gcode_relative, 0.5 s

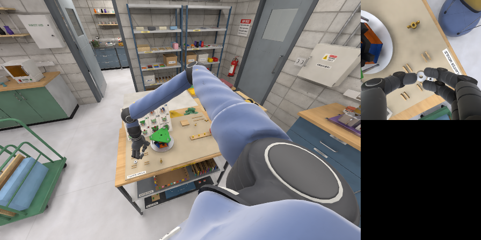R 699 -193 965, 3 1 -100, -48 87 -1, 12, tips 0 -19 159, 15 15 161, -15 14 160. Base. Camera 122 -63 1739, 57 -50 -65, -66 -75 0

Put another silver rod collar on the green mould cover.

G91 G1 X68.4 Y-92.1 Z58.6 A0.2 B-1.4 C0.1 S0.0
M100 (base) 0.0 0.1 0.0
